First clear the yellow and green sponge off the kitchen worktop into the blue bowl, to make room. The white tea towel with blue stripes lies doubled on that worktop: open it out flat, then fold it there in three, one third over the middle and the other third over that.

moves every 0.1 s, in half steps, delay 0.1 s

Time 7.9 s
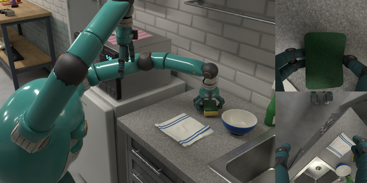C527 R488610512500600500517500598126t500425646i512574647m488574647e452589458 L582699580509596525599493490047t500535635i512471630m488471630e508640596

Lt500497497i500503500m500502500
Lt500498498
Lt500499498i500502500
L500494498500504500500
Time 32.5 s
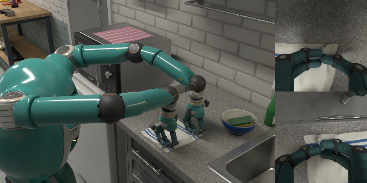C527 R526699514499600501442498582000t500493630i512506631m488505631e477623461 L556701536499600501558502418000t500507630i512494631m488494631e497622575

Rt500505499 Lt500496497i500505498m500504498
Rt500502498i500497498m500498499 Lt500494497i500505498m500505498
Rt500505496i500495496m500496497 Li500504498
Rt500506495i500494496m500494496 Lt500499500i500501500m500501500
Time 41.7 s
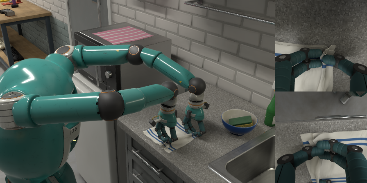C527 R526695515498600501442498582000t500497628i512500630m488501630e477621461 L556704536499600501558502418000t500511629i512494630m488495631e497624575

Li500505500
Lt500498500i500501500m500501500
Lt500495498i500502498m500502498
Lt500492497i500503498m500504497
Li500504498m500505497
Lt500493497i500504498
hold
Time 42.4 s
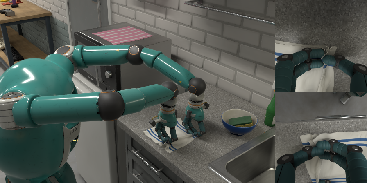C527 R526695515498600501442498582000t500497628i512500630m488501630e477621461 L556704536499600501558501418000t500511629i512497630m488498630e497623575

L500502502t500496498i500500499m500501498
L500500502t500500499i500494500m500494499
L500498502t500503501i500490501m500490501
L500498500t500504501i500490501m500489501
L500496500t500504501
L500494500i500497500m500497500
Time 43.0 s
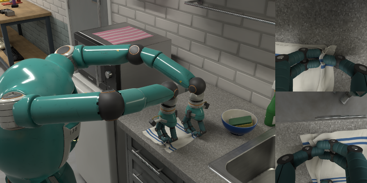C527 R526695515498600501442498582000t500497628i512500630m488501630e477621461 L556704536499600501558502418006t500513629i512489630m488490631e497623575

L500490500t500501500
L500490500
hold
hold
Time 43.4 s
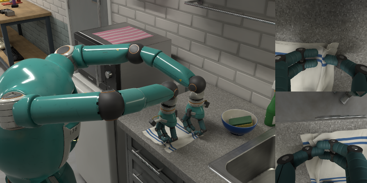C527 R526695515499600501442498582000t500497628i512500630m488501630e477621461 L556702536499600501558502418011t500515629i512486630m488486631e497622575

Lt500495500i500504500m500504500
Li500505500m500505500
Lt500495500m500505500
Lt500496500i500505500m500505500
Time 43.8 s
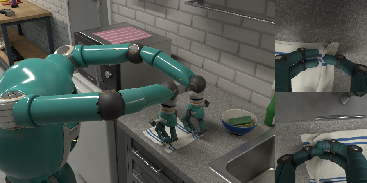C527 R526695515499600501442498582000t500497628i512500630m488501630e477621461 L556702536499600501558502418006t500512629i512489630m488489631e497622575

Lt500497500i500505500m500505500
Lt500496500i500505500m500505500
Lt500496500i500505500m500505500
Lt500496500i500505500m500505500
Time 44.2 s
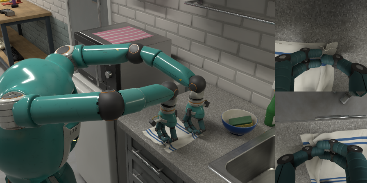C527 R526695515499600501442498582000t500497628i512500630m488501630e477621461 L556702536499600501558502418000t500508630i512494631m488494631e497622575

L498500500t500496500i500505500
L498492500t500495499
L498484502t500497498i500502498m500503498
L495480503t500495496i500505497m500506497
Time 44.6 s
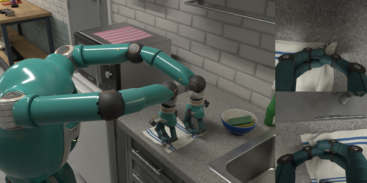C527 R526695515498600501442498582000t500497628i512500630m488501630e477621461 L556701536499600501558502418000t500505631i512498632m488497632e497621575

L495482503t500493495i500506496m500507496
L497488504m500507496
hold
L500500500
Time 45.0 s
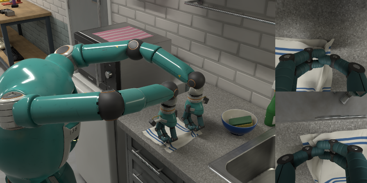C527 R526695515499600501442498582000t500497628i512500630m488501630e477621461 L555698536499600501558502418000t500503629i512500630m488499631e497618577

hold
R500498502 L498500500
R496492509 L495494507
R491486519 L487486518
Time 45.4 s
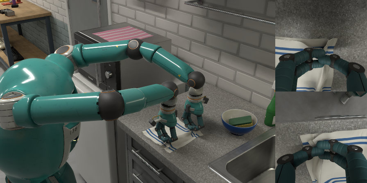C527 R526695515498600501442498582000t500497628i512500630m488501630e477621461 L555697536499600501558502418000t500503629i512499630m488500631e497618577

R480482533495500495500 L476480532494500497500
R471482546489500492500 L468480543487500492500
R466490553482500489500 L464490552482498489500e481438602
R464502552476500486500 L462504552476498486500e477450604
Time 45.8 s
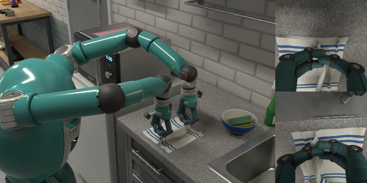C527 R521691523503600496442505581000t500497628i512500630m488501630e477617465 L550693543504600496558494419000t500503629i512499630m488500631e495609589

R467516547479500484500 L465518547478500486500
R472524540482500487500 L471524537480502488500
R481524529485500491500 L479526527485502491500
R486522520491500494500 L486522520491500494500
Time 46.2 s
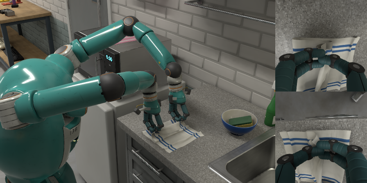C527 R515695532513597481444524579000t500497628i512500630m488501630e477614478 L543697552514597480556476421000t500503629i512499630m488500631e490602609

R494512509496500497500 L492512511
R498504502
hold
hold
R500500502t500505497m500495497 Lt500495496
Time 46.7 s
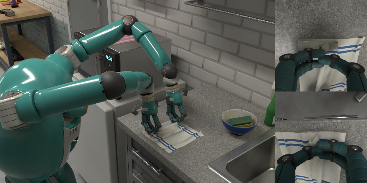C527 R514697533515596478444527579000t500497628i512500630m488501630e476615482 L542699554516596478556473422000t500503629i512499630m488500631e489602613

Rt500500498i500502499m500500498 L500500502t500500498i500499499m500500498
R498498502t500491501i500511500m500510500 Lt500509500i500490500m500490500
Rt500486501i500513500m500512500 L497498504t500514502i500484501m500483501
R497496504t500485502m500511500 L497496504t500515501i500486500m500486500
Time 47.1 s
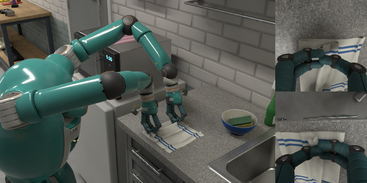C527 R513697534515596478444527579000t500493628i512504629m488505630e476615482 L542699554516596478556473422000t500507628i512495630m488496630e489602613

Ri500511501m500510501 L497496504i500490500m500489500
R497496504 L497498504i500495500
R499494504t500499500 L497494504t500501500
R500480502m500502500 L500482500
